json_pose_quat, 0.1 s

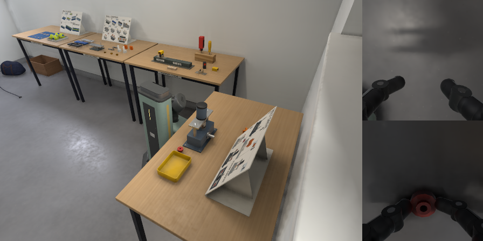R 559 -569 17, 0 0 -100, -100 0 0, 24, tips 0 -21 144, 23 89 140, 0 21 146, -23 88 140. L 392 320 206, 0 0 -100, 100 0 0, 41, tips 0 30 145, 23 -103 129, 0 -28 146, -23 -103 129. Base. Camera -902 -953 1625, 59 54 -60, 66 -75 -3
{"right": {"position": [0.559, -0.569, 0.017], "rotation": [0.001, -0.707, 0.707, -0.001], "gripper": 0.024, "thumb": [0.000, -0.021, 0.144], "index": [0.023, 0.089, 0.140], "middle": [0.000, 0.021, 0.146], "ring": [-0.023, 0.088, 0.140]}, "left": {"position": [0.392, 0.320, 0.206], "rotation": [0.001, -0.706, -0.708, 0.000], "gripper": 0.041, "thumb": [0.000, 0.030, 0.145], "index": [0.023, -0.103, 0.129], "middle": [0.000, -0.028, 0.146], "ring": [-0.023, -0.103, 0.129]}, "base": [0.000, 0.000, 0.000]}

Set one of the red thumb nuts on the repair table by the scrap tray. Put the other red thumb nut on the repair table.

{"right": {"position": [0.558, -0.569, 0.026], "rotation": [0.000, -0.707, 0.707, -0.001], "gripper": 0.010, "thumb": [0.000, 0.002, 0.133], "index": [0.023, 0.087, 0.141], "middle": [0.000, -0.016, 0.126], "ring": [-0.023, 0.082, 0.143]}, "left": {"gripper": 0.042, "thumb": [0.000, 0.031, 0.145], "middle": [0.000, -0.029, 0.147]}}
